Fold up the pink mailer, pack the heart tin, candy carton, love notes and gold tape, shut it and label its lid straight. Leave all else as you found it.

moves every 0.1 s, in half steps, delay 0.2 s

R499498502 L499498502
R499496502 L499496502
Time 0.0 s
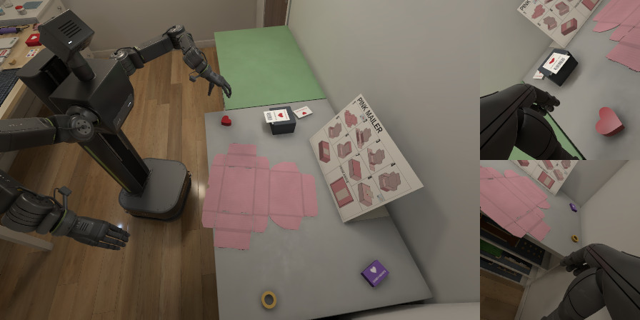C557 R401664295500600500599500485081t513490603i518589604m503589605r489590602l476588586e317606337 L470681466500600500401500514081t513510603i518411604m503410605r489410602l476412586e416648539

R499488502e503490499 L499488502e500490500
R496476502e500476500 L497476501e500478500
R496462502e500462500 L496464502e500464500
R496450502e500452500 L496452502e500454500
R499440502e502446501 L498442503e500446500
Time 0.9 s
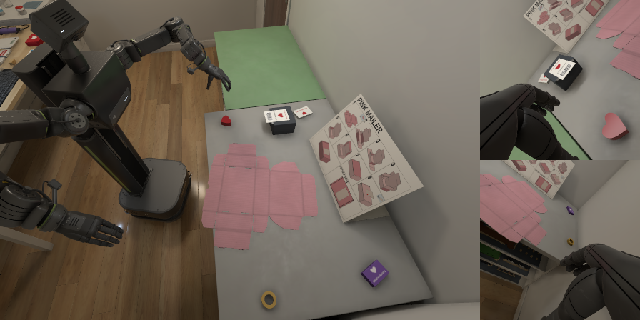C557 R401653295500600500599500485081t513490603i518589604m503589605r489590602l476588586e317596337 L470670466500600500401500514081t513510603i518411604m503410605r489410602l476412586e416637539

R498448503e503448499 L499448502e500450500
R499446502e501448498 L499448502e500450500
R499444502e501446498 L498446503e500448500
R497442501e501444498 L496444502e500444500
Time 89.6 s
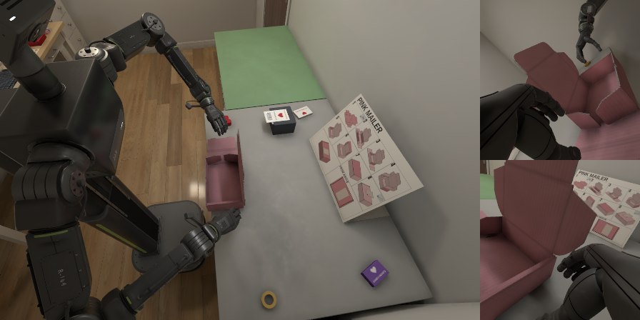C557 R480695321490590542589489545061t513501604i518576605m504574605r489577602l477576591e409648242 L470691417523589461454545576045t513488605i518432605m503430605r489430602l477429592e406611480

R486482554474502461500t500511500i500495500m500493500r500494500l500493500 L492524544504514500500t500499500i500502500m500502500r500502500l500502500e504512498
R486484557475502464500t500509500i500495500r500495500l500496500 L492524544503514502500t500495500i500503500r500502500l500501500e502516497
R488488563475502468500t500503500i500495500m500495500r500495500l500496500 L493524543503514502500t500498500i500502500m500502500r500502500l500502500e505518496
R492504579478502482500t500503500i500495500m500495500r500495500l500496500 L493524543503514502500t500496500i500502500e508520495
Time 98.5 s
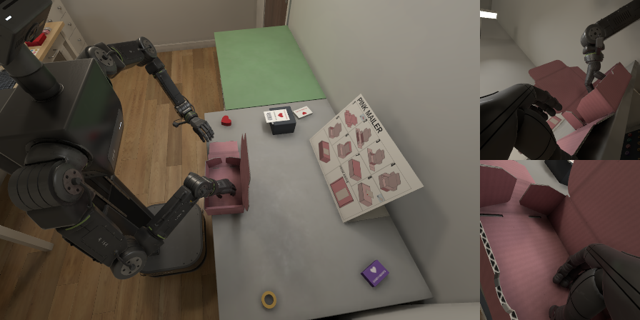C557 R477714352500600499586500552025t504518603i517555604m503559604r489562602l477563592e411676282 L454705415547568444456573552069t512502604i518420606m504421605r490420602l477421590e392632478

L555498479e532512489
L555494479r500501500l499498499e532510489
L544476482500502500500t500499500i500501500
L529456483502506501500
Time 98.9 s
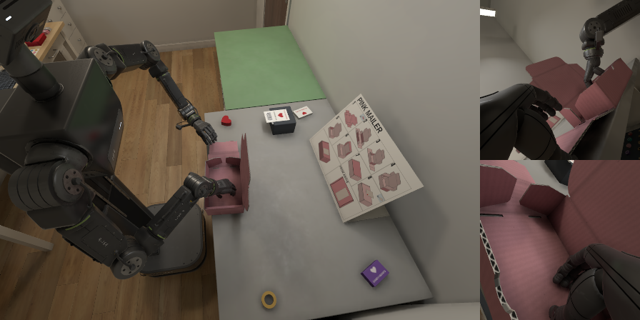C557 R477714352500600499586500552026t504518603i517555604m503559604r489562602l477563592e411676282 L459706412547568444456573552069t512502604i518420606m504421605r490420602l477421590e396635476

L521442477503510502500
L520438467506512506500
L522446452509514508500t501498500
L524460437511516509500
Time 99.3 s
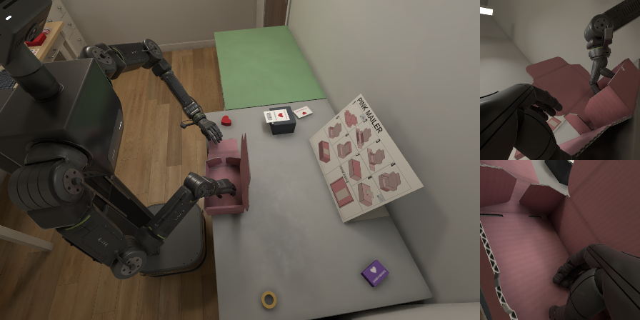C557 R477714352500600499586500552026t504518603i517555604m503559604r489562602l477563592e411676282 L465700409545569443457573554068t512502604i518421606m504421605r490420602l477422591e398633477

L525478428511514509500
L524490430510512506500t501497501
L517496449507508504500t501496501
L512498477503506502500t501496501i500502500m500503500r500502500l500501501
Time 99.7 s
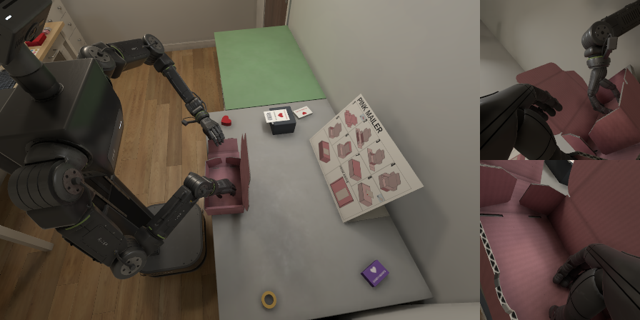C557 R477714352500600499586500552026t503518603i517555604m503559604r489562602l477563592e411676282 L468693400537574444459567562069t512503604i518421606m504421605r490420602l477422591e402629477

L512496519505512503500t501493501i500501500m500501500r500506500l500502501
L513492559507520504500t500489501i500503500m500502500r500505500
L510494583510524506500
L506498595510522506500t500490501i500503500m500502500r500502500l500502500
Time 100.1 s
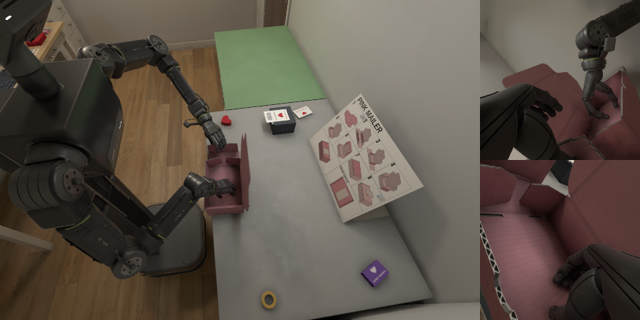C557 R477714352500600499586500552026t504518603i517555604m503559604r489562602l477563592e411676282 L470692395532577445461564566069t513504604i518422606m504422605r490423602l477423591e406629476

L503502600510520506500t500492500i500504500m500503500r500503500l500503500
L503502603509518505500t501492500i500505500m500504500r500503500l500503500e508462507
L506506602509518505500t501492499i500506500m500505500r500504500l500503500e511474502
L509506594509516505500t501490499i500507500m500507500r500505500l500504500e512482500
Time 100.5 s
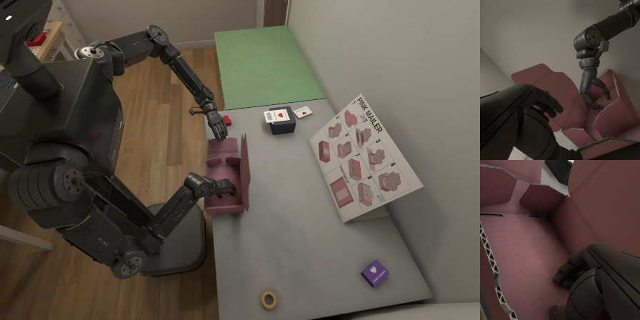C557 R477714352500600499586500552026t504518603i517555604m504559604r489562602l477563592e411676282 L471691410524581446468559574055t513492605i518426605m504424605r490427602l477427592e409620478

L506506567507512504500t499499500i500503500m500504500l500505500
Li500504500m500505500r500504500
Lt499499500m500501500
Lt501486497i500508499m500503499
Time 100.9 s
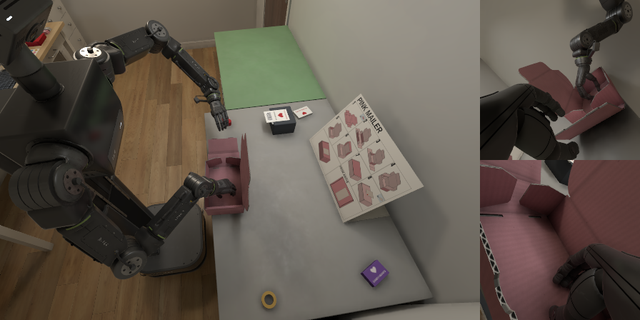C557 R477714352500600499586500552026t504518603i517555604m503559604r489562602l477563592e411676282 L471692425517583447474555579038t513483604i518433606m504431605r490432602l477432592e410617478

Lt500501500i500501500m500502500
Lm500503500
L505516499502502501500t500502501i500503500m500504501r500505500l500505500
L513544494504504500500m500504500
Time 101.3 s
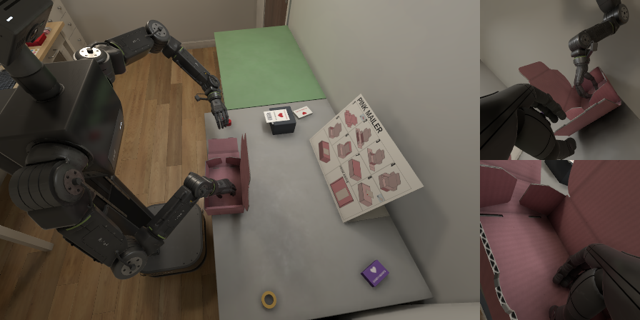C557 R477714352500600499586500552026t504518603i517555604m503559604r489562602l477563592e411676282 L471692426516584448474554580029t513478603i517439605m504434605r490435602l477433592e410616478

L520566486508506502500t500494500i500507500m500509500r500510500l500509500
L522574478510506503500t500496500m500510500r500505500l500505500
L522566467511506502500t500492500i500509500m500512500r500509500l500508500
L521552454511504502500t500495500i500505500m500505500l500505500
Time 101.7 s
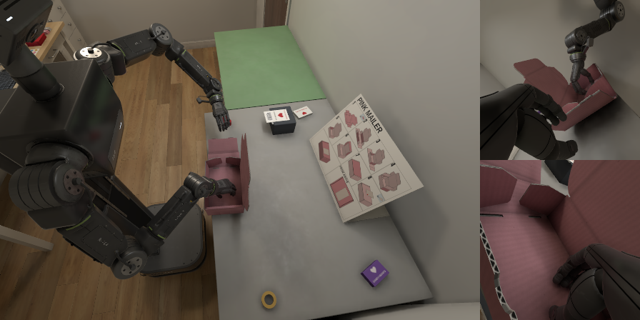C557 R477714352500600499586500552026t504518603i517555604m503559604r489562602l477563592e411676282 L472698426515585449476553581027t513480605i517442605m504439605r490440602l477439592e414620476

L519540446511504502500t500496500i500506500m500505500r500506500l500505500
L516532442510502503500t500496500i500505500m500505500r500506500l500505500
L512526442508502502500t500495500i500506500r500506500l500505500
L509520442508500502500t500495500i500506500m500505500r500506500l500505500
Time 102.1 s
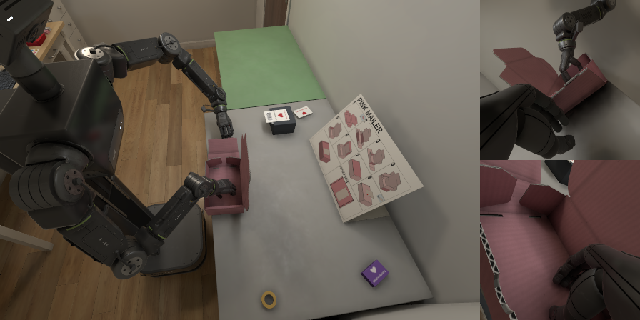C557 R477714352500600499586500552026t504518603i517555604m503559604r489562602l477563592e411676282 L476707419512588454478548585012t513474605i517449605m504449605r490449602l477447592e422625470

L506514448507500500500t500495500i500506500m500505500r500505499l500505500
L504508458t500495500l500505500
L504506467503500499500t500495500r500502500
L503506476502500501500t500492497i500506498m500501499
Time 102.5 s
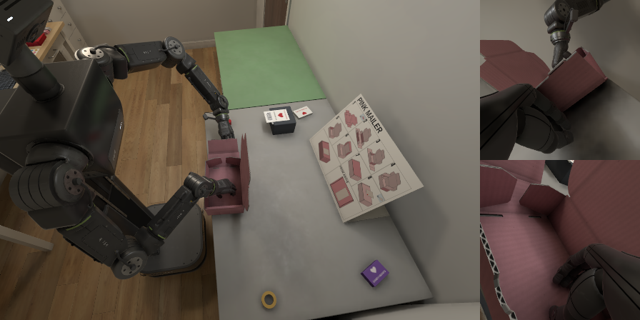C557 R477714352500600499586500552026t504518603i517555604m503559604r489562602l477563592e411676282 L477711410510590458478544587000t513468605i518456606m504457605r490456602l477453592e426627467

L503502479499500502500t501484493i499509496m500503498
L505492477496500500500t502480491i499512495m500504498
L505484473494500499500t502483493i499510496m500502499r500499500
L506476471490500497500t501492497i498504498m500497500r500497500l500497500e503494499
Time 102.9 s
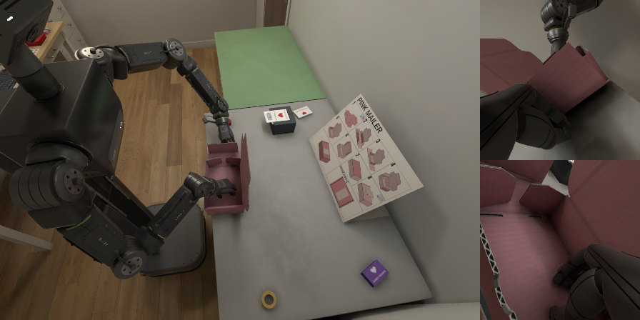C557 R477714352500600499586500552026t503518603i517554604m503559604r489562602l477563592e411676282 L478712405510590458478543587000t513464604i518458605m504461604r490458602l477456592e427628466

L504472474489500498500t500505500i497497499m499490502r500494500l500495500
L501470482491500499500t500513501i498491500m499485503r500492500l500492500
L503468495494500499500t500507501i500495500m500491502r500496500l500496500
L502468508t500509501i500492500m500489501r500493500l500494500
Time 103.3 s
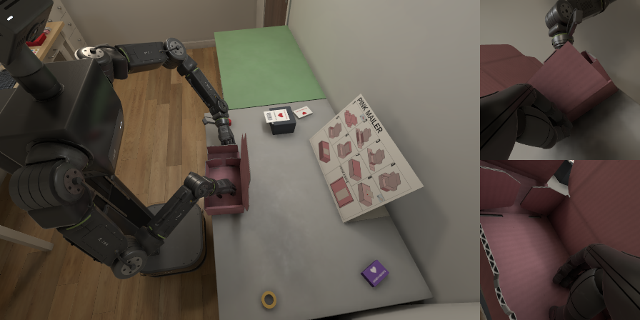C557 R477714352500600499586500552026t503518603i517554604m503559604r489562602l477563592e411676282 L478708401512588454478548585000t513462603i518456606m503460603r490455602l477454592e427627466

L501472514t500504500i500496500m501492500r500496500
L500474519498500499500t500509501i500492500m501488500r500492500l500493500
L502476520t500504500i500497500m501493500r500497500l500496500
L500476519497502501500t500508500i500493500m500489499r500493500l500492500
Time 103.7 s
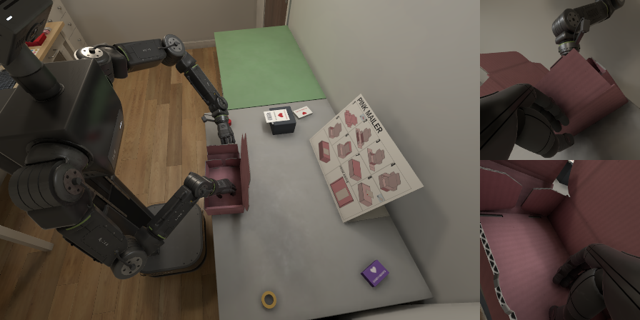C557 R477714352500600499586500552026t504518603i517554604m504559604r489562602l477563592e411676282 L478703401512587452478550584013t513473604i518448605m503447605r490447602l477447592e426625468

L500474519t500504500i500496500m500494500r500496500l500495500
L499472518497500501500t500508500i500492500m500489499r500491500l500491500
L499478513t500512500i500488500m500486499r500490500l500489500
L500486507t500514500i500486500m500482499r500486500l501489500
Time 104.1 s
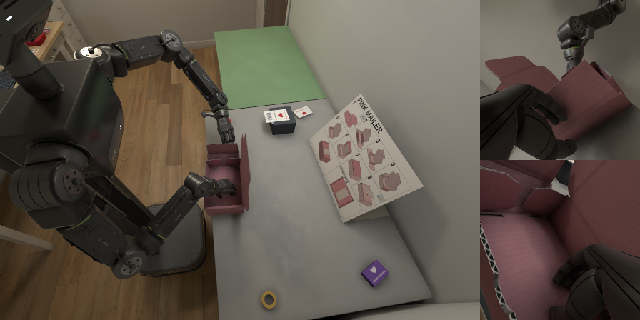C557 R477714352500600499586500552026t504518603i517554604m504559604r489562602l477563592e411676282 L478699405512586451479551583029t513480604i518441605m504436605r490441602l477439592e424622470

Lt500511500m500486499
Lm500491499
Lm499497500l500497499
Lm499500501
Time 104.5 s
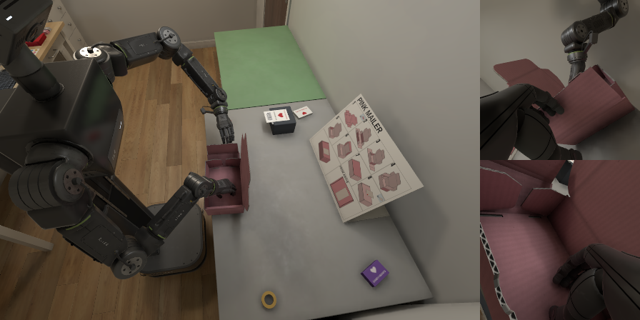C557 R477714352500600499586500552026t504518603i517554604m504559604r489562602l477563592e411676282 L477696406513586450478552583058t513494605i518427606m504419604r489427603l477426592e422620471

L502500497t500499500m500500501
L506494475500502500500t500493500i500503500m500504501
L512488449t500490500i500504500m500505501
L512488426502502501500t500495500i500502500r500499500
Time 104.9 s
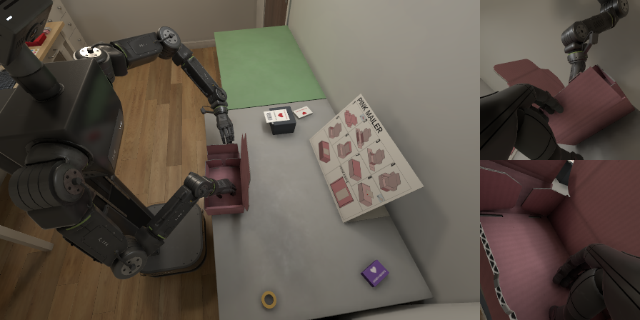C557 R477714352500600499586500552026t504518603i517554604m504559604r489562602l477563592e411676282 L477695406513586450479552583063t513496605i518425605m503416604r489425602l477423591e422620471

L512494414504500500500t500504500i500497500m500502501r500498500l500499500
L509508412506500501500t500510500i500494500m500501500r500498500l500498499
L507522418508500502500t500507500i500497500m500503500r500501500l500501500
L505534430514500504500t500504500i500497500m500502500r500500499l499500500
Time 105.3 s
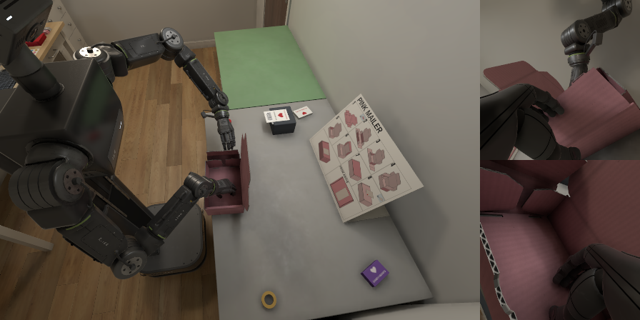C557 R477714352500600499586500552026t504518603i517554604m504559604r489562602l477563592e411676282 L479694396512586451479551584052t513490605i518428606m503422605r489424602l477423591e426620469

L504542444522500506500t500498500i500501500m500502500r500502500l499501500
L503546460531500507500r500502500
L502546473539500509500t501489500i500506500m500503500r500505500l500502500
L501544487545500511500t501479498i499511500m500506500r500505500l500502500
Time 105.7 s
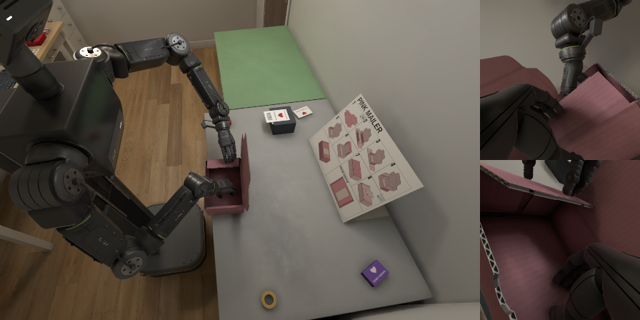C557 R477714352500600499586500552026t504518603i517554604m504559604r489562602l477563592e411676282 L480699384510590457478544587060t512497605i518425606m503424605r489424602l477425592e433622462

L501542498547500512500t501477497i499512500m500508500r500505500l500502499
L503536507541500509500t501482497i500509499l499501499
L504530509534500506500t502484497i500510498m500507499r500503500l499499498
L503522511523500505500t503482496i500513498m500510499r500507500l499504498
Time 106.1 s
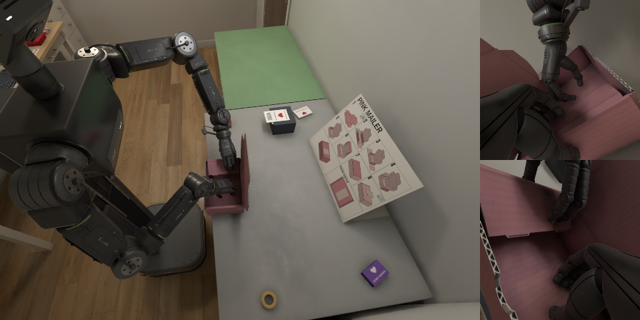C557 R477714352500600499586500552026t504518603i517554604m504559604r489562602l477563592e411676282 L480706381504598479476521595043t512486604i517432606m503429605r489430602l478431593e444615453

L502516513514500504500t502483496i500512498m500510499r500509500l499507498
L501512514508500502500t502483496i500511498m500509499r500509500l500507499
L500510512505500503500t501484495i500510498m500507499r500507500l500506500
L500508507t501485495i500510498m500507499r500508499l500505500
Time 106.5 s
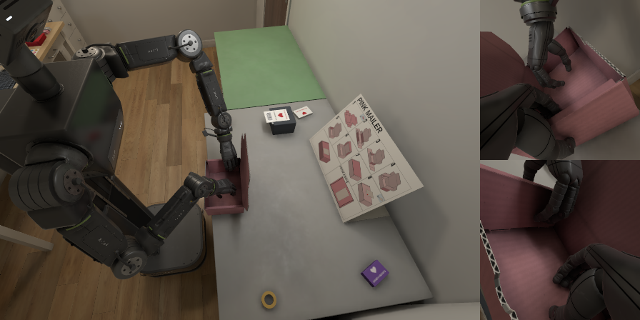C557 R477714352500600499586500552026t504518603i517555604m504559604r489562602l477563592e411676282 L480710384501600495476506597023t513475603i517442604m503439604r489437602l477437592e450610446

Lt501484494i500511497m501508498r500505499l500502500
Lt502483494i500512497m501508498r501505498
Lt502481493i500512497m500508498r501505499l500502500
Lt502480492i500512496m500508498
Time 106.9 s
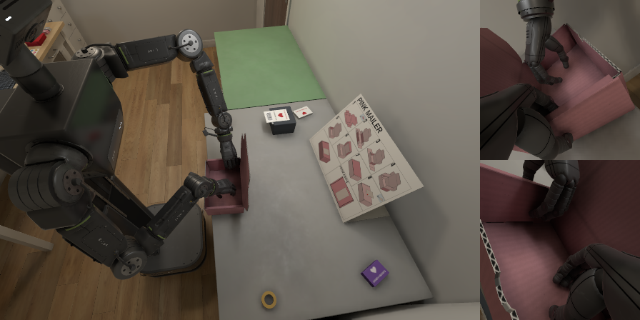C557 R477714352500600499586500552026t504519603i517555604m504559604r489562602l477563592e411676282 L480710385501600497476503597013t513471602i517446604m503443604r489441602l477441592e450609445

Lt502480491i500512496m500508498l500502500
Lt501481492r500503499l500502500
Li499510496m500506498
Lm500507498l500502500
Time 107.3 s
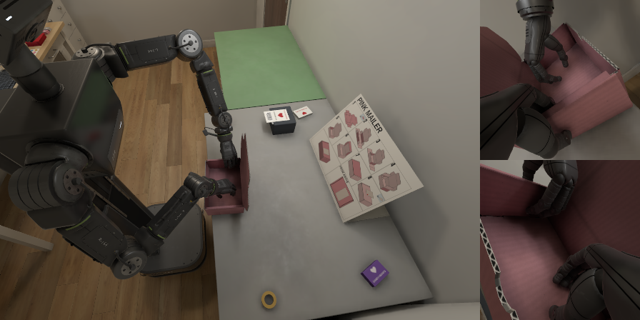C557 R477714352500600499586500552026t504518603i517555604m504559604r489562602l477563592e411676282 L480711386500600497476503597005t513467602i518451604m503448604r490445602l477443592e450609445

hold
hold
L502502501l501502500
L502502501500500500500
hold
L503502499t502480491i500511496m501508497l500502499
L502502501
hold
hold
hold
L502500501500500500500
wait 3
Lt501484494i499509497m500507498l500501500
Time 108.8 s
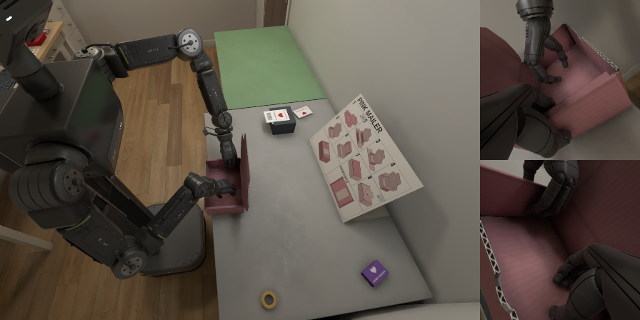C557 R477714352500600499586500552026t504518603i517555604m504559604r489562602l477563592e411676282 L480710386500600497477503597005t513467602i518451604m504448605r490445601l477443591e450608445

Lt500494498i500504499m500503499r500501500
L502502501t500501500i500499500m500499500r500499500l500499500
L503504499
L501502498497500501500t500499500i500501500m500501500r500501500l500501500
L499486497491502499500t500499500i500500499m500500499r500499500l500499500
L497468501483504497500t500501500i500498500m500498500r500498500l500497500
L493452508478508494500t500507500i500492500m500493500r500493500l500494500
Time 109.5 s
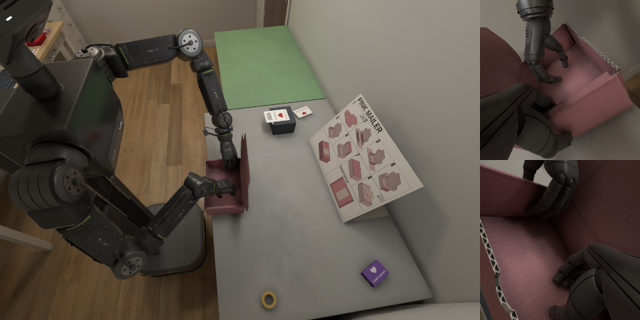C557 R477714352500600499586500552026t504518603i517555604m504559604r489562602l477563592e411676282 L480711385500600497476503597009t513470603i518450604m504447605r490444602l477442591e450608445

L489444514475510494500t500510500i500492501r500495500l500496500
L488448523477512495500t500509501r500498500l500499500
L488460528479512497500t500505501
L493482526485510498500
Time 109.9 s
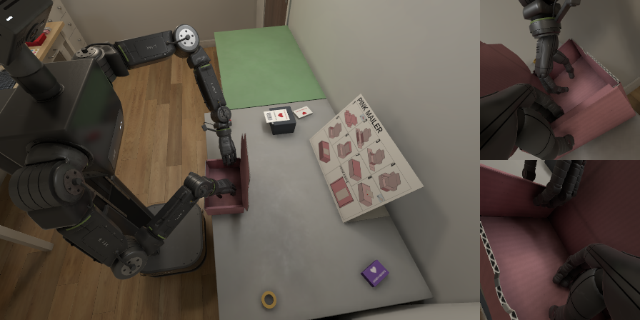C557 R477714352500600499586500552026t504518603i517555604m504559604r489562602l477563592e411676282 L479704386503599486480514597020t513476603i518444604m504442605r490439602l477438591e445608453

L498504520i500499500
L501518510
L503522502
L502522501i500500501
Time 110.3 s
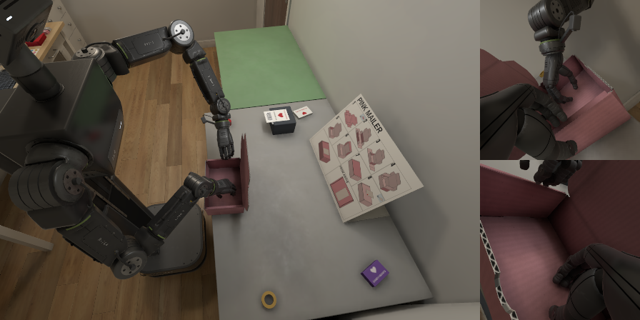C557 R477714352500600499586500552026t504518603i517555604m504559604r489562602l477563592e411676282 L477699390504597477486523596027t513481604i518441605m504440605r490440602l477438591e440608459

L503516502m500501501
L502496508
L502470515
L502448520m500502501e483460520
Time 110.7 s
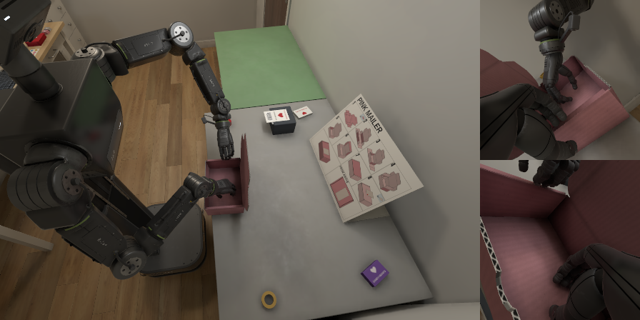C557 R477714352501600499586500552026t504519603i517555604m504559604r489562602l477563592e411676282 L477700390504597475487525596028t513481604i518440605m504439605r490440602l477438591e440610459

L502434520e476458528
L501450514m499500500
L500472507m500499499
hold
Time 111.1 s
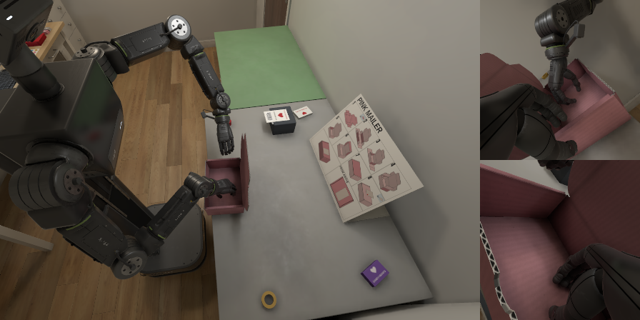C557 R477714352500600499586500552026t504518603i517555604m504559604r489562602l477563592e411676282 L477693393503597476486524596027t513481604i518441606m504441606r490440602l477438591e437604462

hold
hold
R496522500 L512500514494488499500m500501500r500501500l500501500
R496518500 L525496529486476496500t500499500i500501499m500502500r500502500
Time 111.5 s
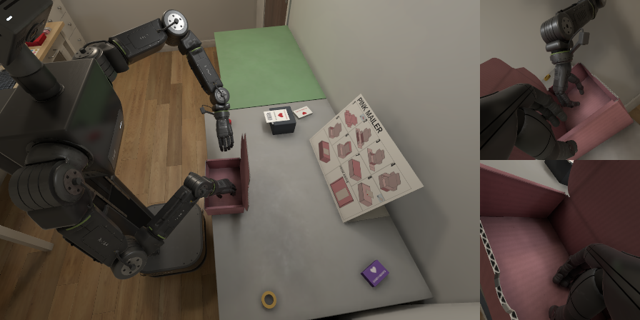C557 R477714352500600499586500552026t504518603i517555604m504559604r489562602l477563592e411676282 L477689394503597477486524596028t513481604i518441606m504440605r490440602l477438591e436602464

R506518501 L532492543480468495500t500496499i500504499m500501500
R521518503 L535488547479466492500t500498500i500501500m500501500l500501500
R536518506 L534488548479464492500t500496500i500502500
R545518506 L538492546479464492500t500500501i500499500m500501500l500501500
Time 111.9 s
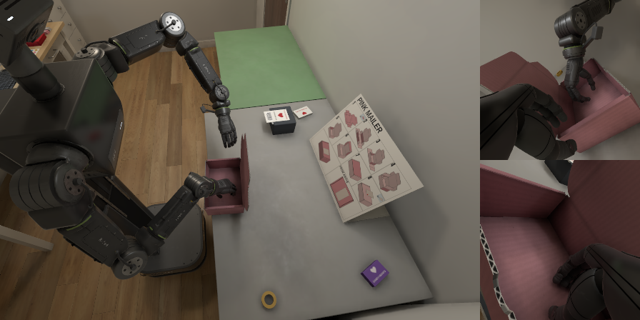C557 R478714352500600499585501552028t504517604i517555604m504559604r489562602l477563592e411676282 L481688398509595470475531592024t513479604i518443605m504442605r490441602l477439591e431606467

R551516505t507510500 L542496542479464492500t500498500i500502500
R552514506t505519499i500504501m500501501 L552500538477466491500t500502500i500498500m500500501
R540514503t503529496i500499500m500498500 L571504533475470487500t500502500m500499500
Rt504539491i500493498m500495499 L589508530473474483500t500504500i500497500m500498500r500498501l499498500
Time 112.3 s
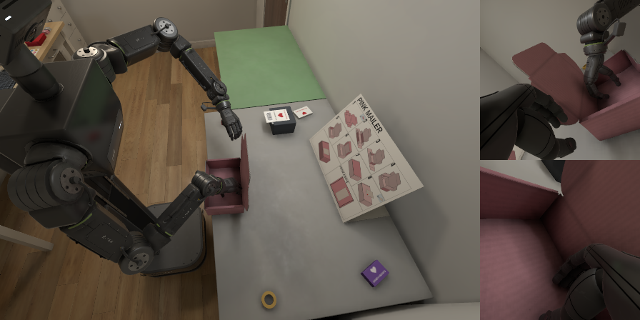C557 R484714354499600499585501552038t511505605i517554604m504559604r490561602l477563592e416675285 L487686406520590461459543580021t513477604i518444605m504442605r490442602l477440592e422612473

Rt504541488i500491497m500494498 L602512524472476481500
Rt501504500i500508502m500504501 L604516521472478481500
Ri500513503m500508502 L576514513480484483500
Rt499480505i500517504m500511504
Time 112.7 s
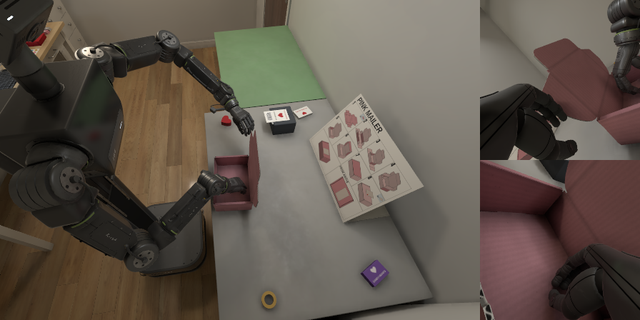C557 R488715354499600499586501552000t514538599i517547602m504553602r490560602l477563592e419675286 L502687411534581452452559565027t513481604i518441605m504441605r490440603l477438592e421623471

Rt499483503i500517503m499509503
Rt498483503i501516503m499508503
Rt498484503i501515503m499508503
Rt498485502i501514502
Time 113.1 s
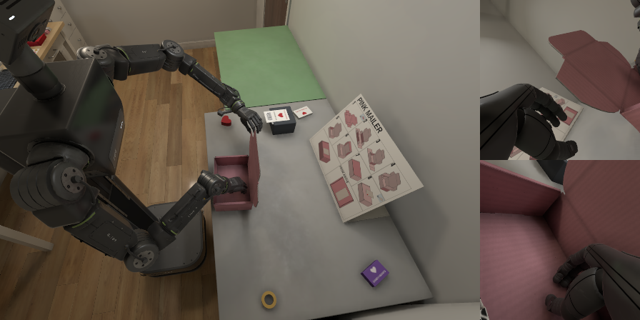C557 R489714354500600500586500552021t514525603i517557604m503559604r489561602l477563592e419675286 L510688412541575448453566558028t513481604i518441605m504440605r490440603l477438591e424630467

Rt499486501m500506502
hold
hold
L500500496
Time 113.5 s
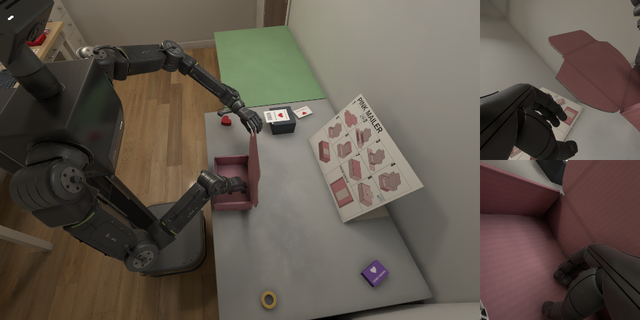C557 R489714354501600500586499552032t513517605i518562606m503562605r489561602l477563592e419675286 L510688412541575449453566558028t513481604i518441605m504440605r490440603l477438591e424631467

hold
Rt499493500i500507500m500504501
Rt499495500
Ri500505500
Rt499497501
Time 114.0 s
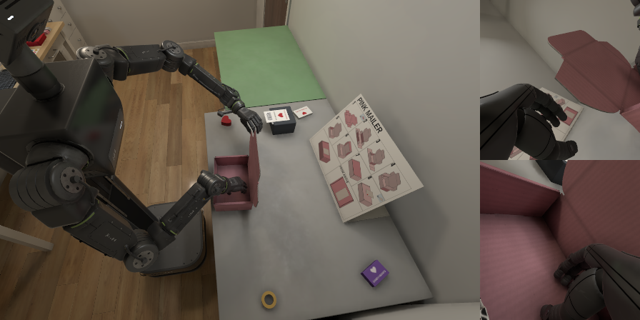C557 R489714354501600500586499552037t513513604i518564605m503562605r489561602l477563592e419675286 L510688412541575449453566558028t513481604i518441605m504440605r490440603l477438591e424631466

Rt499498501i499504501
Ri499503501m500503502 L499498497e488516500
Rt499499501i499502501 Le479528499
Rt499500500i500501500 Le476536497
Rt499501500i500501500 Le475538494
Ri500500501m500502501 Le478536494
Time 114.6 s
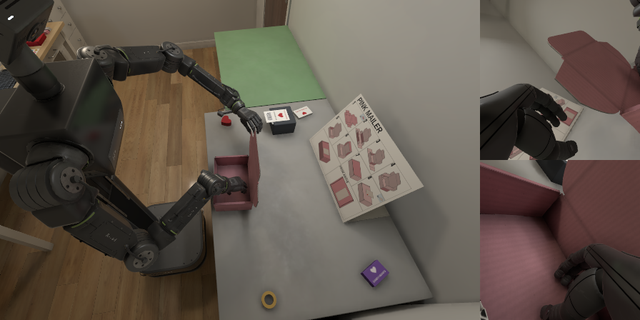C557 R489714355500600500586500552037t512514605i518564606m503562606r489561602l477563592e419675286 L510688411541575448453566559028t513481604i518441605m504440605r490440603l477438591e422633466

Rt500502500i500499500 L500500500
Rt500503500
Rt500504500i500498500
Rt500505500i500497500
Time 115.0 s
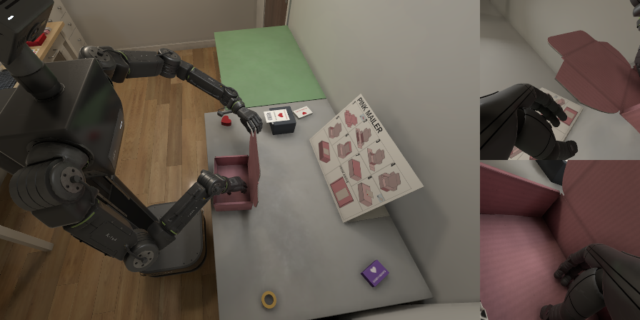C557 R489714355501600500586499552037t512513605i518564606m503562606r489561602l477563592e419675286 L510688412541575449453566559028t513481604i518441605m504440605r490440603l477438591e419638466

hold
Rt500506499i500496499m501501500
Rt500507499 L500500496
Rt500508499i500495499 L503500472500502500500
Rt500509499i500494499 L505502445500504500500
L495500439500504500500
